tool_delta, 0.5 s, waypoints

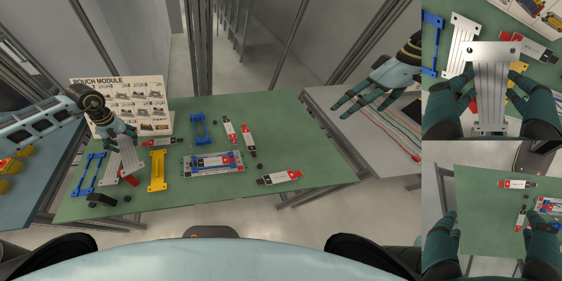R 440 282 322, 0 100 0, -97 0 -25, 112, tips 19 -66 131, 19 66 131, -19 66 131, -19 -66 131. L -347 471 323, 0 100 0, 87 0 49, 50, tips 19 32 131, 19 -34 131, -19 -34 131, -19 32 131. Base. Head 0 54. Camera 622, 0 81 58, 100 0 0

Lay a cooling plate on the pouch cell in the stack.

R500499500t500500500i500500500m500500500r500500500 L406640480500500430485t500487497i500521496m500521496r500480495 B500500500
